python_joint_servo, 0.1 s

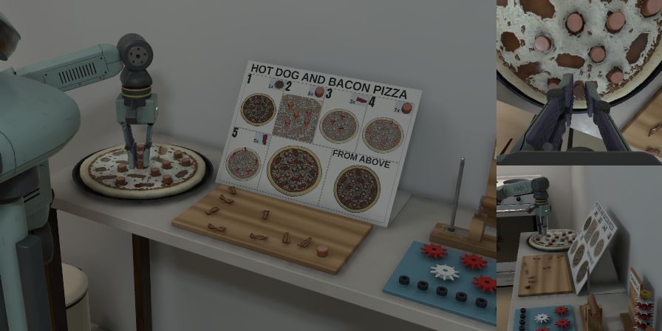R joints -62 106 72 101 70 103 111, 691 65 78, 0 -1 -100, 42 -91 1, 16. Torso joints 563. Camera -501 -775 711, 82 39 -41, 44 -90 3
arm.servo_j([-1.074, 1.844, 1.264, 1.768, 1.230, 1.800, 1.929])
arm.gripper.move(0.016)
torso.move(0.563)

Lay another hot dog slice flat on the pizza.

arm.servo_j([-1.165, 1.867, 1.305, 1.718, 1.232, 1.777, 2.076])
arm.gripper.move(0.013)
